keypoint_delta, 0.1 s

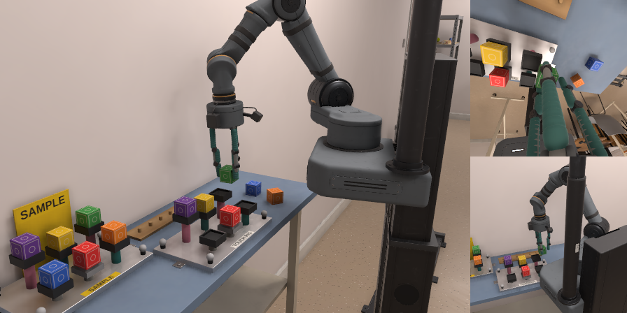R -13 400 1172, 8 100 2, -48 2 87, 47. Base. Camera 543, 0 29 96, 100 0 0

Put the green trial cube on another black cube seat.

R479506476499500503502500494 B500500500
